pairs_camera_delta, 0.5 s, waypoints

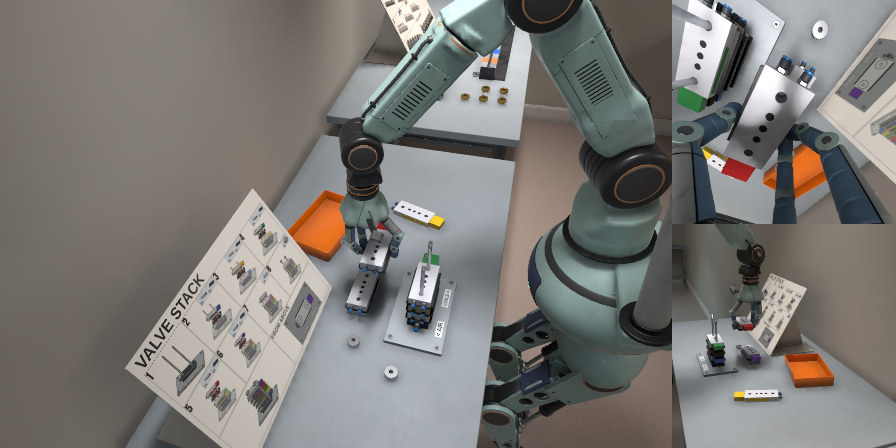R 61 47 1027, 7 73 68, -95 -16 27, 32, tips 0 -59 146, 5 5 146, -5 5 146. Base. Camera 887, -6 -73 -68

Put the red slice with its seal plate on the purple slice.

position x=-25 y=+30 z=+47 rotation rx=-0.2 ry=-0.7 rz=+0.0 grip=+4 thumb thumb_x=+0 thumb_y=+32 thumb_z=-5 index index_x=-28 index_y=-18 index_z=-25 middle middle_x=+28 middle_y=-17 middle_z=-25 | base forward=+0 left=+0 turn_left=+0.0
